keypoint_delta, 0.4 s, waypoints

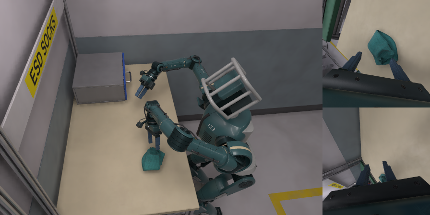R -102 1005 1080, -53 58 -62, 37 82 44, 37. L -3 1060 765, 6 88 -47, -43 45 78, 81. Base. Camera 1993, 2 71 70, 100 -3 0

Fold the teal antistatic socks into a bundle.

R500500500 L491499451454504552561533549 B500500500
